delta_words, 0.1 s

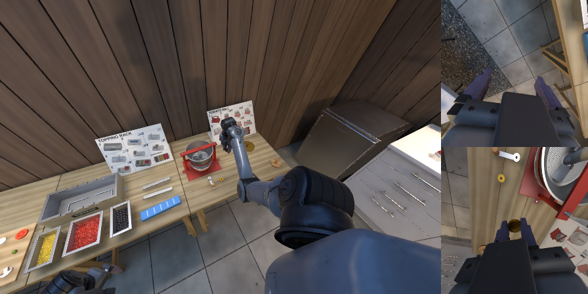R 43 719 626, 0 100 0, -75 0 66, 27. L -409 733 -22, 0 100 0, 28 0 96, 94. Base. Head -74 48. Camera 1748, 0 74 67, 100 0 0

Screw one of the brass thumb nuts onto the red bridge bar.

R left 6 up 27 away 5 ccw 8 close 6 L right 0 B500500500 E501500
